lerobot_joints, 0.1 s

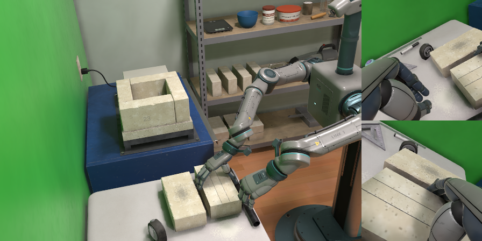R joints 100 -15 69 48 64 58 -120, 646 232 50, 4 25 -97, 100 5 5, 93, tips 15 -25 115, 21 116 111, 4 118 115, -13 120 111, -29 113 90. L joints 162 52 1 82 -18 -49 5, 591 433 168, 1 -26 -97, -100 -5 0, 5, tips 15 -38 122, 21 -58 122, 4 -57 123, -12 -58 120, -28 -60 108. Torso joints 629. Camera 881 1261 997, -10 -85 -52, -98 17 -8
{"right_j1.pos": 99.7, "right_j2.pos": -15.1, "right_j3.pos": 68.8, "right_j4.pos": 47.8, "right_j5.pos": 64.1, "right_j6.pos": 57.6, "right_j7.pos": -119.5, "right_grip.pos": 100, "right_thumb_x.pos": 14.8, "right_thumb_y.pos": -24.6, "right_thumb_z.pos": 115.4, "right_index_x.pos": 21.1, "right_index_y.pos": 116.3, "right_index_z.pos": 111.2, "right_middle_x.pos": 4.0, "right_middle_y.pos": 117.9, "right_middle_z.pos": 115.3, "right_ring_x.pos": -12.8, "right_ring_y.pos": 119.7, "right_ring_z.pos": 110.9, "right_little_x.pos": -28.8, "right_little_y.pos": 113.2, "right_little_z.pos": 89.5, "left_j1.pos": 162.1, "left_j2.pos": 52.3, "left_j3.pos": 1.3, "left_j4.pos": 82.1, "left_j5.pos": -17.9, "left_j6.pos": -49.3, "left_j7.pos": 4.7, "left_grip.pos": 6, "left_thumb_x.pos": 14.6, "left_thumb_y.pos": -37.7, "left_thumb_z.pos": 121.8, "left_index_x.pos": 20.7, "left_index_y.pos": -58.3, "left_index_z.pos": 121.9, "left_middle_x.pos": 3.9, "left_middle_y.pos": -57.4, "left_middle_z.pos": 122.9, "left_ring_x.pos": -12.5, "left_ring_y.pos": -57.9, "left_ring_z.pos": 119.7, "left_little_x.pos": -27.7, "left_little_y.pos": -60.0, "left_little_z.pos": 107.9, "t1.pos": 629.2}

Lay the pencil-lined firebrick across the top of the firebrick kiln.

{"right_j1.pos": 99.6, "right_j2.pos": -15.2, "right_j3.pos": 68.8, "right_j4.pos": 47.6, "right_j5.pos": 64.2, "right_j6.pos": 57.6, "right_j7.pos": -119.6, "right_grip.pos": 100, "right_thumb_x.pos": 14.9, "right_thumb_y.pos": -12.7, "right_thumb_z.pos": 120.7, "right_index_x.pos": 21.1, "right_index_y.pos": 103.3, "right_index_z.pos": 119.2, "right_middle_x.pos": 4.0, "right_middle_y.pos": 104.9, "right_middle_z.pos": 123.3, "right_ring_x.pos": -12.8, "right_ring_y.pos": 119.7, "right_ring_z.pos": 109.9, "right_little_x.pos": -28.8, "right_little_y.pos": 102.2, "right_little_z.pos": 98.5, "left_j1.pos": 162.0, "left_j2.pos": 52.4, "left_j3.pos": 1.4, "left_j4.pos": 82.0, "left_j5.pos": -17.9, "left_j6.pos": -49.3, "left_j7.pos": 4.7, "left_grip.pos": 6, "left_thumb_x.pos": 14.7, "left_thumb_y.pos": -37.5, "left_thumb_z.pos": 121.8, "left_index_x.pos": 20.7, "left_index_y.pos": -58.2, "left_index_z.pos": 121.9, "left_middle_x.pos": 3.9, "left_middle_y.pos": -57.6, "left_middle_z.pos": 123.0, "left_ring_x.pos": -12.5, "left_ring_y.pos": -57.8, "left_ring_z.pos": 119.7, "left_little_x.pos": -27.5, "left_little_y.pos": -60.4, "left_little_z.pos": 107.4, "t1.pos": 629.1}
